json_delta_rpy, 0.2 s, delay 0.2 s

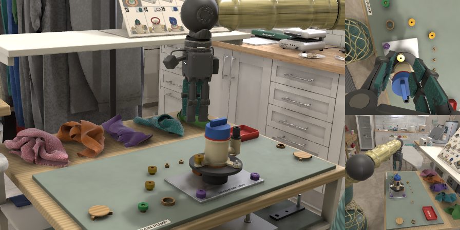R 632 -158 215, 0 0 -100, 82 -58 0, 37. Camera -42 660 533, 64 -71 -30, -73 -68 3

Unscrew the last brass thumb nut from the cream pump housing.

{"arm": {"position": {"x": 0.2, "y": -0.4, "z": -19.1}, "rotation": {"roll": 0.0, "pitch": 0.0, "yaw": -1.0}}}
